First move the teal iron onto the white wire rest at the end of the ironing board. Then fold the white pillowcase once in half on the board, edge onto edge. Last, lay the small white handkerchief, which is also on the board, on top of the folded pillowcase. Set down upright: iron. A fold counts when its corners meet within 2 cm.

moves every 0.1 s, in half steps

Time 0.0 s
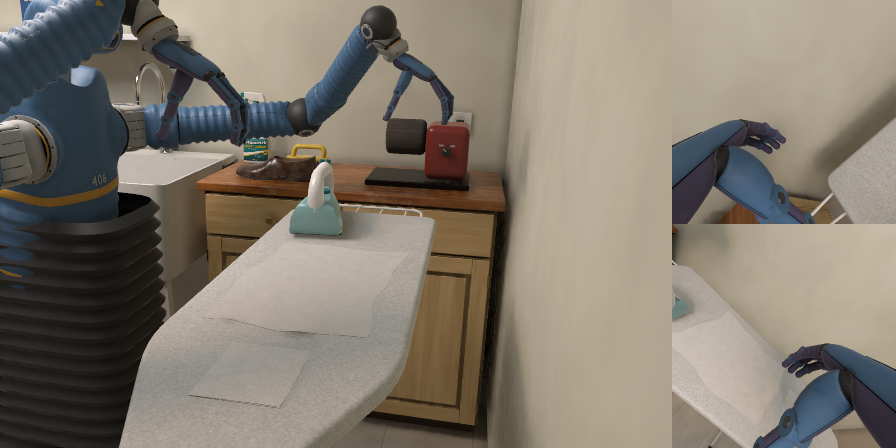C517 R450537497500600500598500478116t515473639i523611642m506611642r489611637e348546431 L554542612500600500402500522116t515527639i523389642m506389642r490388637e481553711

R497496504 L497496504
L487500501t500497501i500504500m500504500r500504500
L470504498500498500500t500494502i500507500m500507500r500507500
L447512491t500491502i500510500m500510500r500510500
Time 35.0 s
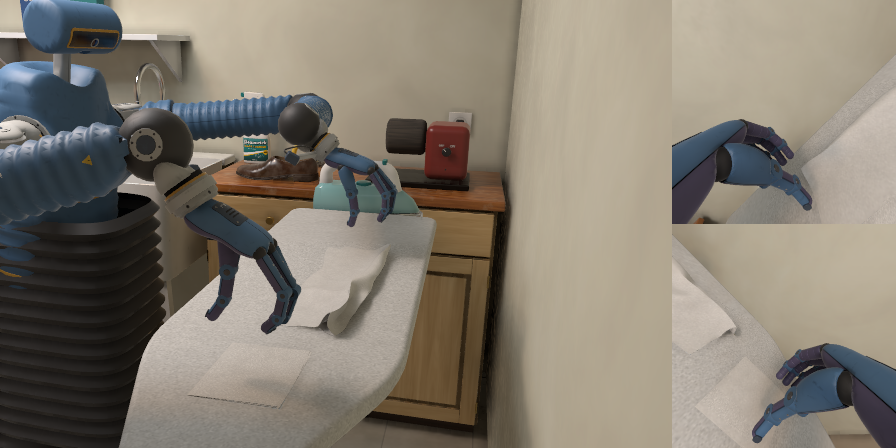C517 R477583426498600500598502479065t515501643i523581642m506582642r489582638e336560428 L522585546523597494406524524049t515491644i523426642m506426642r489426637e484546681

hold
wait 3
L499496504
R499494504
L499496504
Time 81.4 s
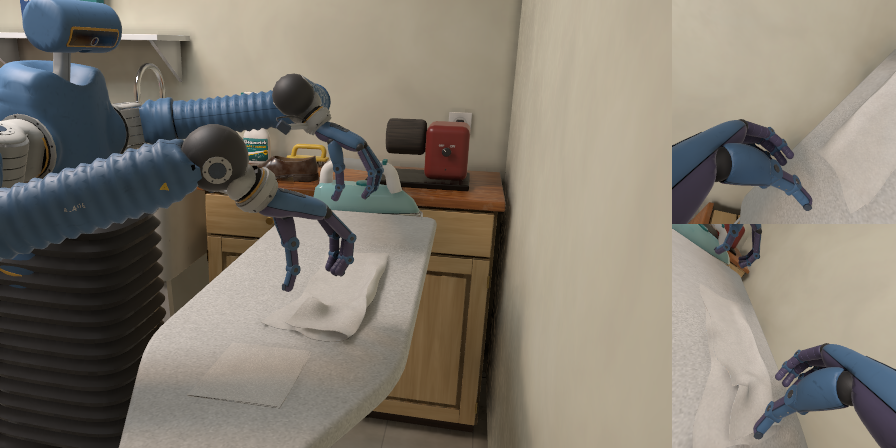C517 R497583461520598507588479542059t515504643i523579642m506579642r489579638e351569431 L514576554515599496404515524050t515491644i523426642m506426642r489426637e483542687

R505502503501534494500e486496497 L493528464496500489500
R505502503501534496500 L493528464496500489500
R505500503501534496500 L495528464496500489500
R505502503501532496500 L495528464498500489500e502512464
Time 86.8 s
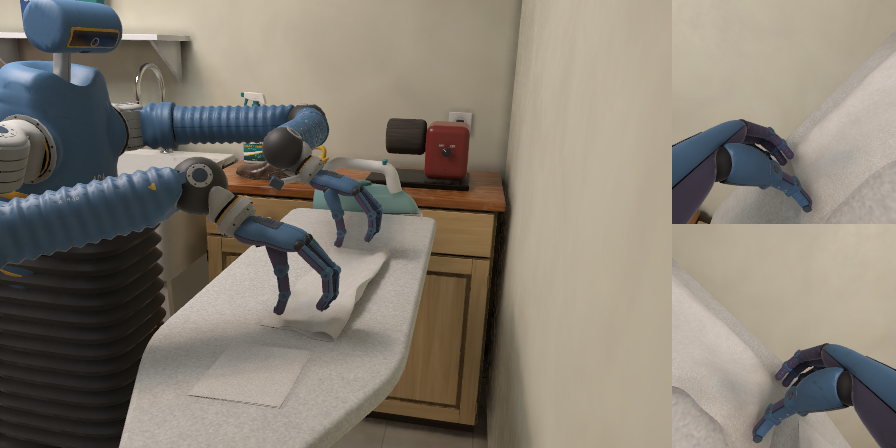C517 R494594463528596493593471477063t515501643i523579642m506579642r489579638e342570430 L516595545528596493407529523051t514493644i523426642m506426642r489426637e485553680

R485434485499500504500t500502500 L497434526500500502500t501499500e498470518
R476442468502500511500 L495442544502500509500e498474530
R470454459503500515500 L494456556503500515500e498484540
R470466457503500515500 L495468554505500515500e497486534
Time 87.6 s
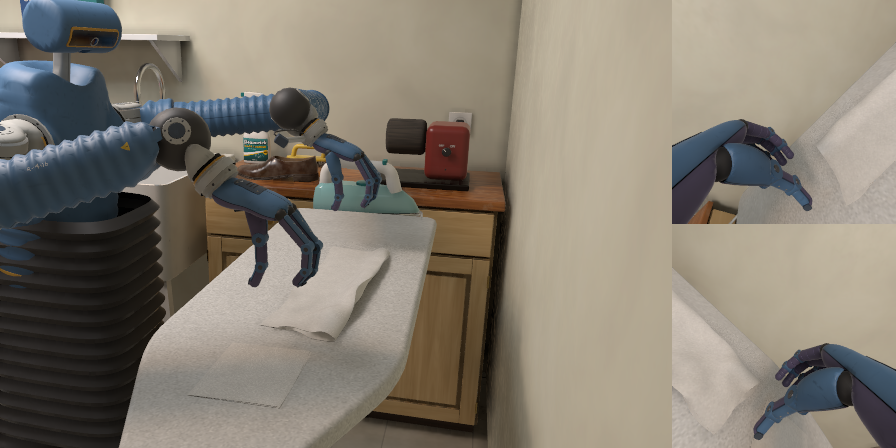C517 R486580452517598496595482476060t515504643i523579642m506579642r489579638e339565429 L514581559518598495405518524050t515491644i523426642m506426642r489426637e483545692

hold
hold
R493496486501500504500t500497500i500503500m500502500r500503500 L499482516501500504500
R487498465502500509500 L500466531502500511500
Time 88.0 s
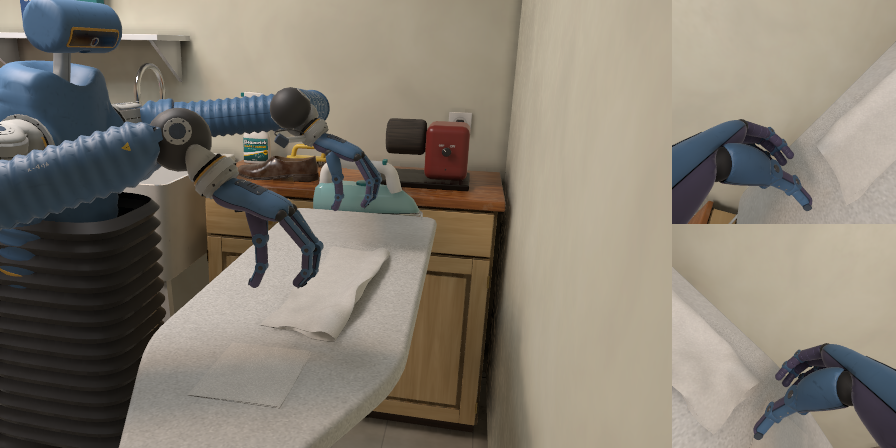C517 R486581451516599496596483476061t515503643i523580642m506580642r489580638e339565429 L514580560517598496405517524050t515491644i523426642m506426642r489426637e483545692

R480500439501498513500m500502500 L501448545503500515500
R475502425503498517500 L501440553505500517500
R472504419505498517500 L502436558505500517500e492470527
R476502421505498517500 L503438556505500517500
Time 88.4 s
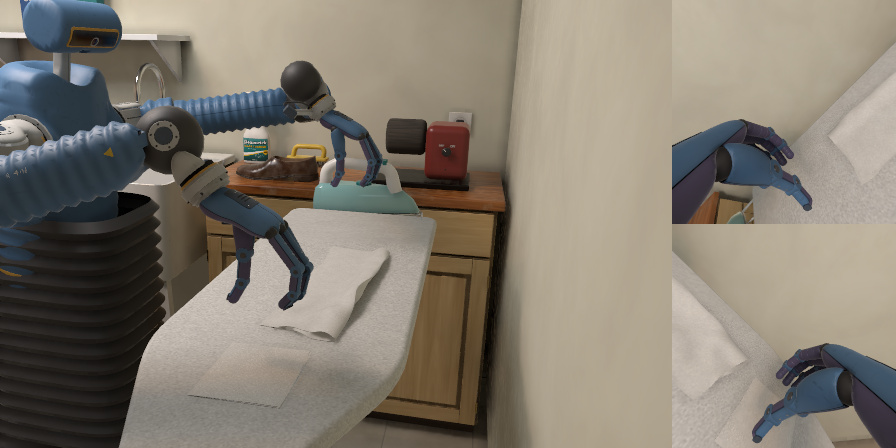C517 R481582436505600499597495477065t515501643i523582642m506581642r489582638e337564429 L514569570506600499403506524050t515491644i523426642m506426642r489426637e482540699

R480500439501500513500 L501448545503500513500
R486498458500500508500 L499462533502500509500
R492498480 L500480518501500506500
R495496495500500502500
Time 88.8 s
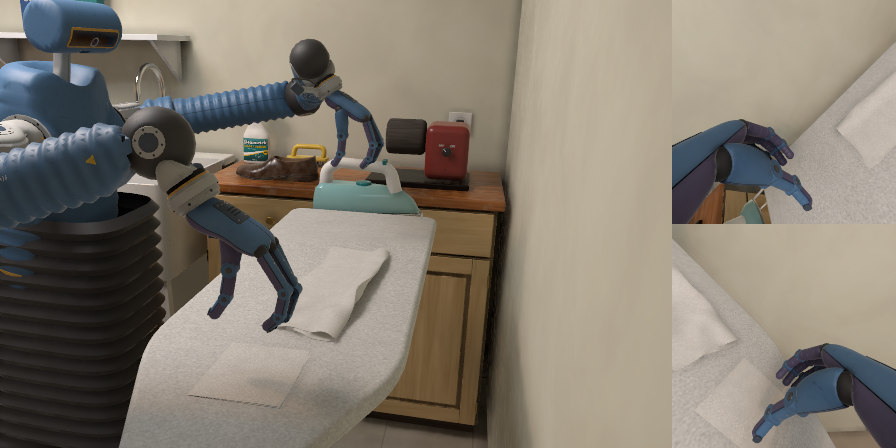C517 R478583426499600500597501477065t515501643i523582642m506581642r489582638e337564429 L514562576498600500403498524050t515491644i523426642m506426642r489426637e481537704

R498496502
L498496502
hold
R499506504e500496500
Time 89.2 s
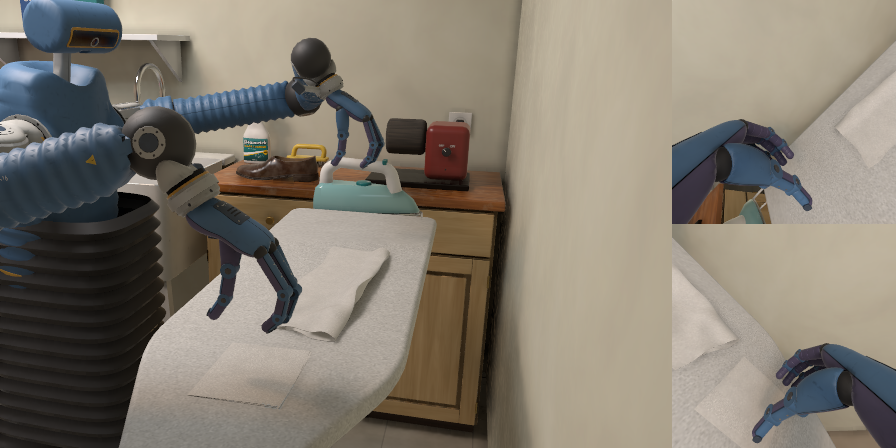C517 R477583426498600500597502477065t515501643i523582642m506581642r489582638e337564429 L514562576498600500403498525050t515491644i523426642m506426642r489426637e481537704

R499526504e500500500
R500546502500498500500
R500562502
R499562504
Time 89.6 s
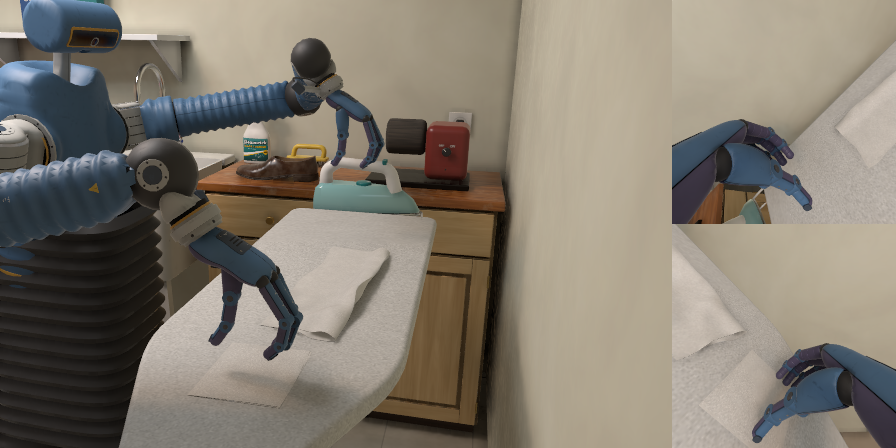C517 R478594426498600500598502478065t515501643i523582642m506581642r489582638e335565429 L514562576498600500403498525050t515491644i523426642m506426642r489426637e481537703

R499550504
R499530504
R499512504
hold
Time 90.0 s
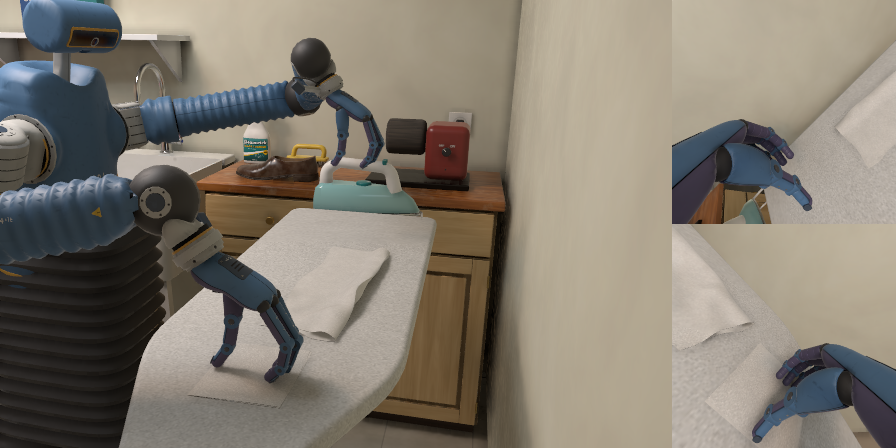C517 R478600426498600500598502478065t515501643i523582642m506581642r489582638e334566429 L514562576498600500403498525050t515491644i523426642m506426642r489426637e481537704

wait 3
R498498502
R498500502i499499500
R498502502
hold
R498502502
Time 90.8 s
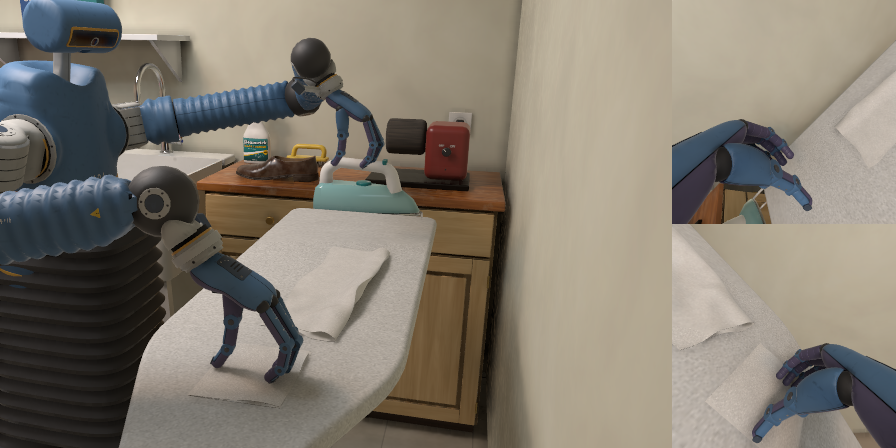C517 R478601426499600500598501478065t515501643i523582642m506581642r489582638e334566429 L514562576498600500403498525050t515491644i523426642m506426642r489426637e481537703

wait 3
Rt500502500i500496500m500497500r500496500
Rt500506500i500493500m500493500r500493500
R495502503t500509501i500490500m500490500r500490500
Rt500511501i500488500m500489500r500490500
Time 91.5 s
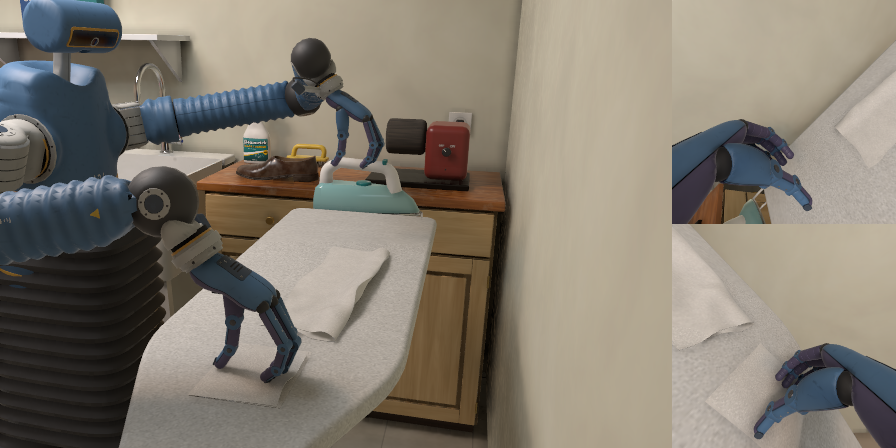C517 R478601426499600500598501478055t515506644i523577642m506575642r489575638e333566429 L514562576498600500403498525050t515491644i523426642m506426642r489426637e481537703

R495502503t500512501i500488500m500489500r500490500
R495502503501500504500t500512501i500488500m500489500r500490500
Rt500499500i500489500m500489500r500489500
Ri500489500m500495500r500494500
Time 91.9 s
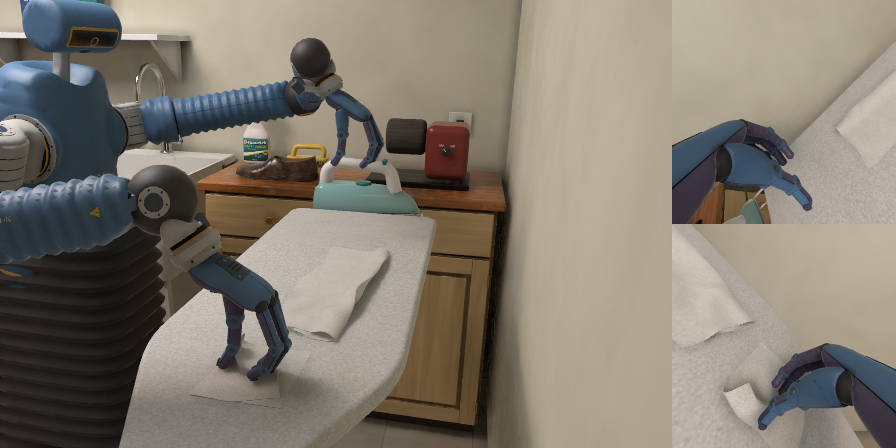C517 R477600426497600501598503478033t514513644i523563642m506560642r489561638e334566429 L514562576498600500403498525050t515491644i523426642m506426642r489426637e481537703

Ri500495500m500495500r500495500
R493502503t501506501i499498499m500499500r500496500
R493502503500500502500t501519501i498494497m500497498
R493502503t502530501i498488495m500494497
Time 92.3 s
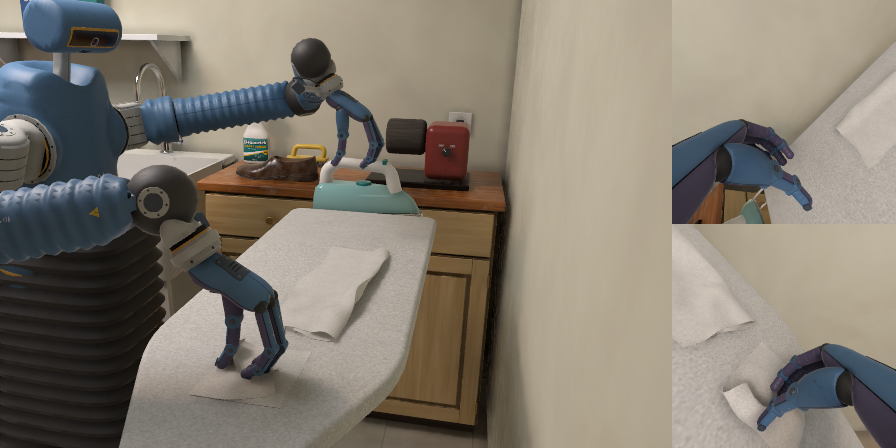C517 R476601427497600501598504478027t515514644i522556641m506556641r489555638e334566429 L514562576498600500403498525050t515491644i523426642m506426642r489426637e481537703

Rt502533500i498487495m500493497r500498500
R500504502t502530498i499490497m500492498r500495500
R500506502500500502500t502523497i499492499m500493499r500493500
Rt502519497m500494499r500494500
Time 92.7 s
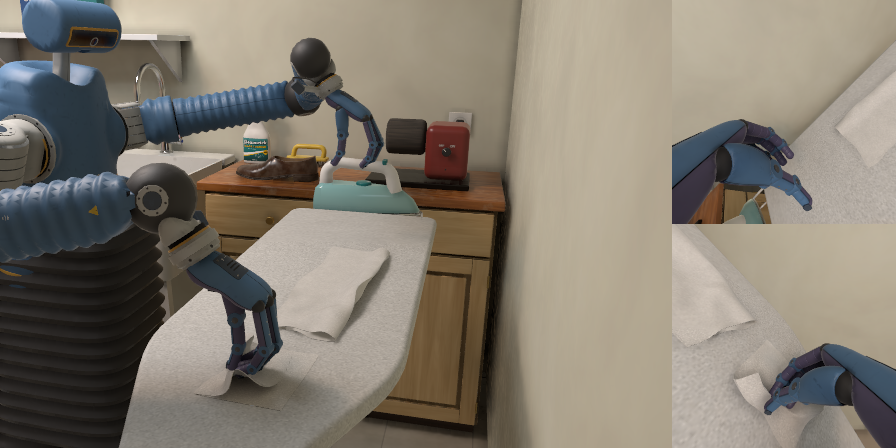C517 R476600427495600501597505478001t514532645i521547639m506549640r489550638e334566429 L514562577498600500403498525050t515491644i523426642m506426642r489426637e481537703

R498504502t502514499i499493499m500494500r500494500
Rt502509499i500495499r500495500
R496504501t501506500i500496500m500495500r500496499
R495504503t501503500i500497500m500496500
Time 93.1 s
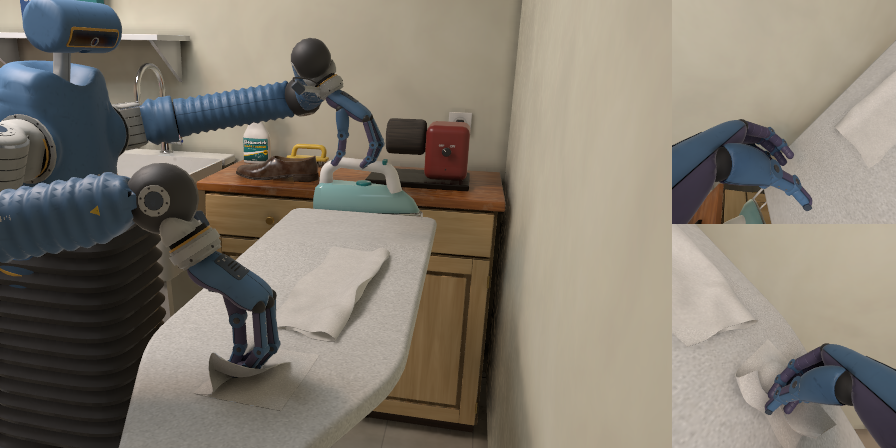C517 R476600427495600501597505478000t514532644i522545640m506546641r489543638e334566429 L514562576498600500403498525050t515491644i523426642m506426642r489426637e481537703

Rt501502500i500498500
Rt501501500i500498500
Rt501500500m500497500
Rt501499500i500499500
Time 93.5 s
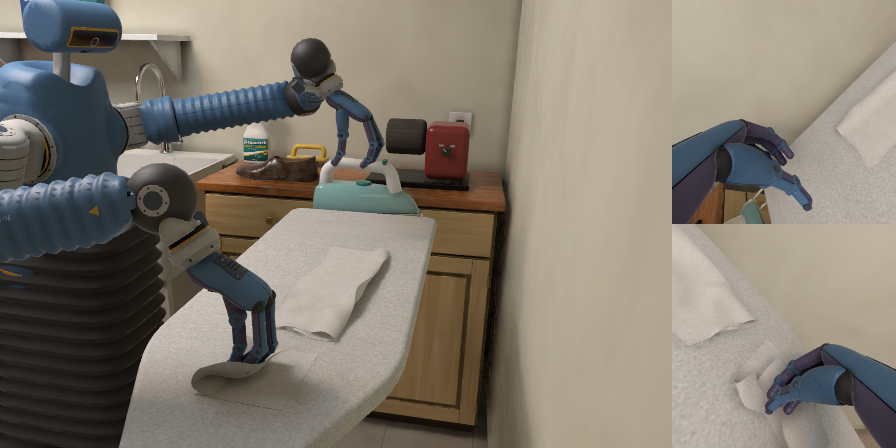C517 R476600427495600501597505478000t514532644i522544641m506543642r489542637e333566429 L514562576498600500403498525050t515491644i523426642m506426642r489426637e481537703

hold
Ri500498500
Rm500498500
hold
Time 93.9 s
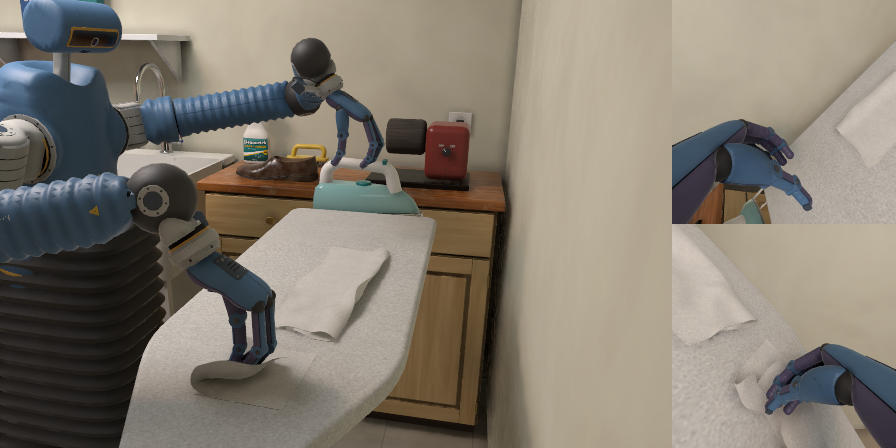C517 R476600427495600501597505478000t514532644i523544642m506543642r489542637e333566429 L514562576498600500403498525050t515491644i523426642m506426642r489426637e481537703

Ri500499500
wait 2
R498500502i500499500
R498486502t501496500i501503500m500503500r500504501
R498470502t500485501i501513501m501519502r500518503
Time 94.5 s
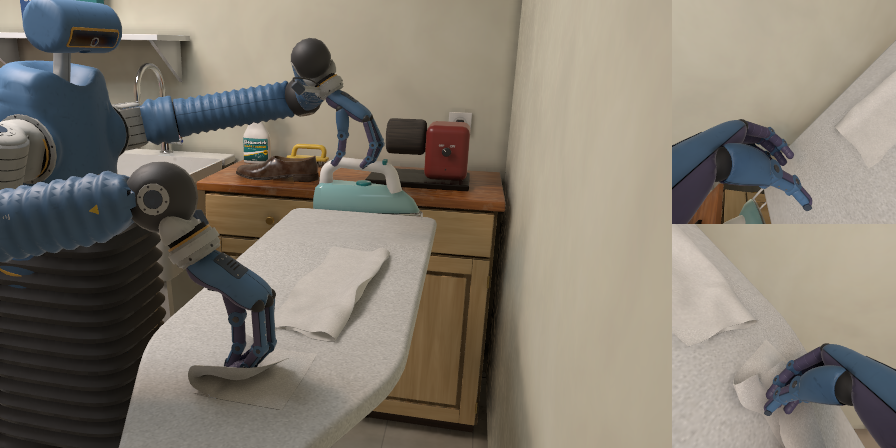C517 R475599427495600501597505478001t515529644i523546642m507544642r489545638e334566429 L514562576498600500403498525050t515491644i523426642m506426642r489426637e481537703

R504456501498500498500t500476499i502530501m500531501r500531502
R510454500499500496500t500475498i500526500m499531499r501532500
R515458499t500484498i498519499r501519498
R515468499500500498500i499511499m499509499r500509498
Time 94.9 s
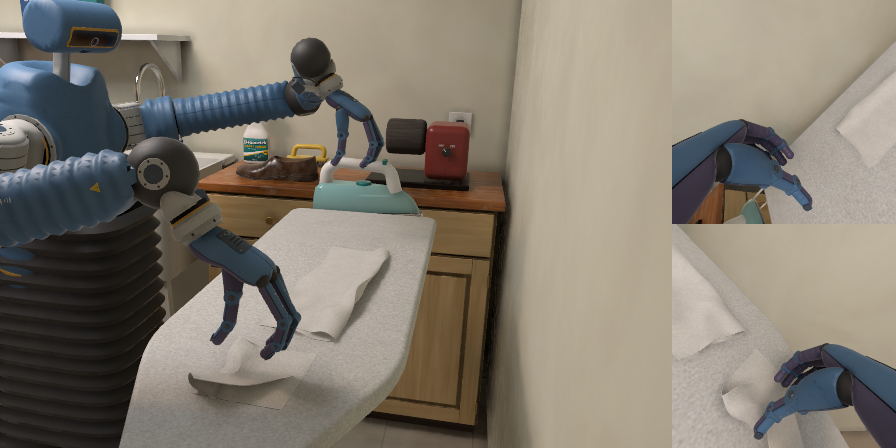C517 R478591426497600501598503478060t515503643i523577642m506579642r490580638e336565429 L514561576498600500403498525050t515491644i523426642m506426642r489426637e481537704

R510480500
Ri500503500
hold
hold
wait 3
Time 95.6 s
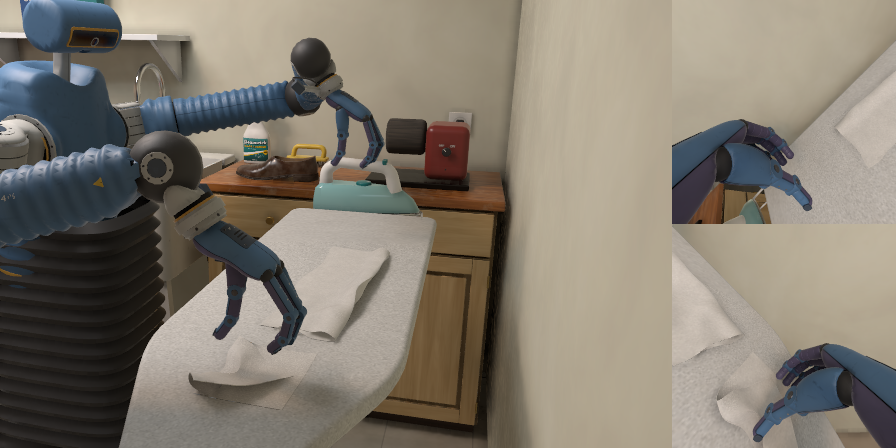C517 R479590426497600501598503478064t515502643i523581642m506581642r489582637e338565429 L514562576498600500403498525050t515491644i523426642m506426642r489426637e481537703

R502508502
R505520503
R507532504498500500500
R505536503
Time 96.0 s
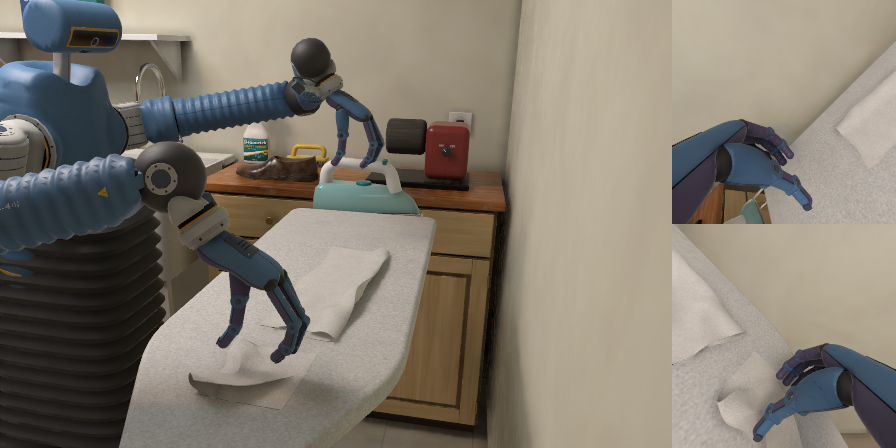C517 R480594426497600500598503478064t515502643i523581642m506581642r489582637e338566429 L514562576498600500403498525050t515491644i523426642m506426642r489426637e481537703

R504532503
R500522502
R497510504
hold
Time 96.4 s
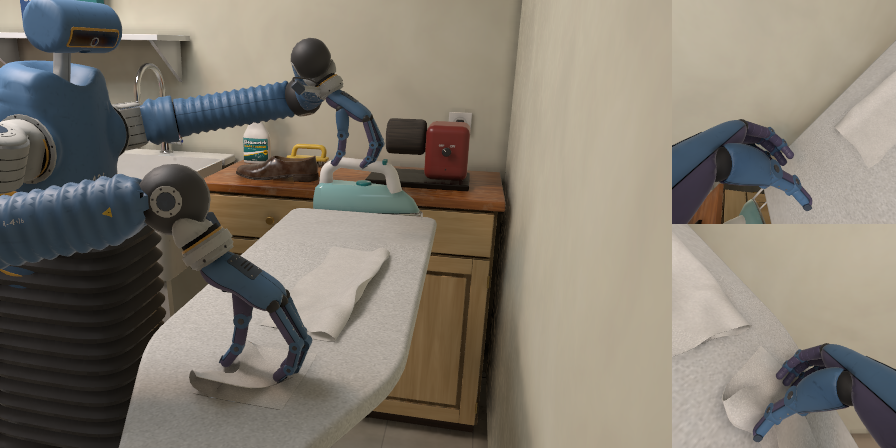C517 R481600426497600500598503478064t515502643i523581642m506581642r489582637e337567429 L514562576498600500403498525050t515491644i523426642m506426642r489426637e481537703

R500496502
hold
hold
hold
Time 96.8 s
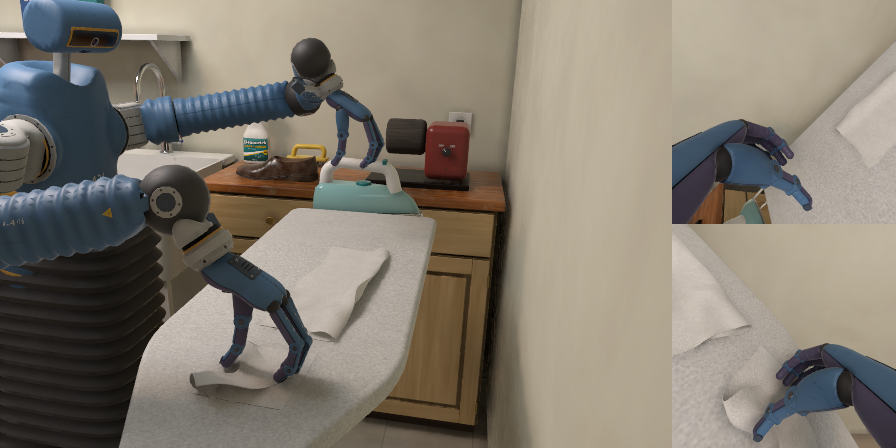C517 R481600426498600500598502478064t515502643i523581642m506581642r489582637e337567429 L514562576498600500403498525050t515491644i523426642m506426642r489426637e481537703

hold
hold
hold
R498500502
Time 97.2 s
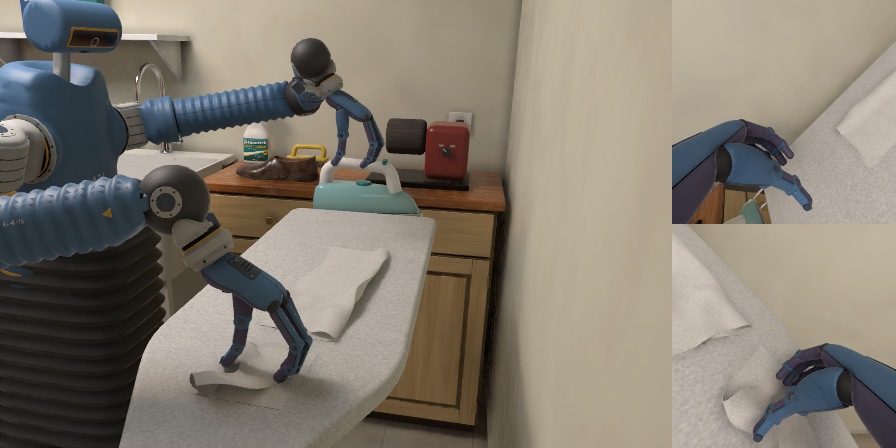C517 R481600426498600500598502478064t515502643i523581642m506581642r489582637e337567429 L514562576498600500403498525050t515491644i523426642m506426642r489426637e481537703

R498502502i500501500
R498504502
R500504502m501501500
hold
